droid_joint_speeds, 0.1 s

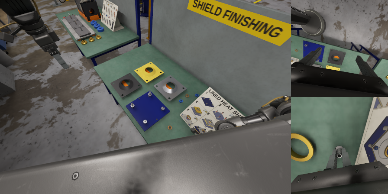R joints 40 64 -118 127 -26 -55 -96, 148 -354 22, 0 0 -100, 64 -77 0, 15. L joints 129 26 -133 87 -70 36 84, 578 301 463, 0 0 -100, 86 50 0, 110. Torso joints 941. Base. Head -10 58. Camera 118 -12 773, 52 -9 -85, -17 -98 0

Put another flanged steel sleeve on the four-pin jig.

[0.22, 0.12, 0.00, 0.32, -0.44, -0.09, 0.37, 1.00, 0.00, 0.00, 0.00, 0.00, 0.00, 0.00, 0.00, 0.00, 0.001, 0.000, 0.000, 0.00, 0.00, 0.00]
